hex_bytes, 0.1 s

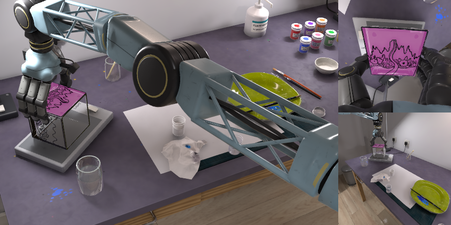R -308 851 1061, 0 100 0, -43 0 -90, 118, tips 0 -74 176, 30 67 178, 0 68 178, -30 68 178. Camera 1000, 2 64 77, 100 -3 0

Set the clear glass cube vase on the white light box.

7F9807814800800800527800800800800800800800800800800800800
